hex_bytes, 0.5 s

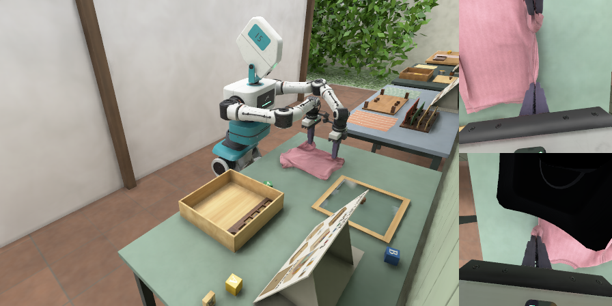R 472 730 1448, 10 99 10, -74 14 -66, 3. L 579 759 1322, 5 100 7, 68 -9 73, 3. Base. Camera 801, -1 48 88, 100 3 0

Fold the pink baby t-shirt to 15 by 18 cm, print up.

80C9C17579177D6737FF780B71E7B672C80486BFB5800800800
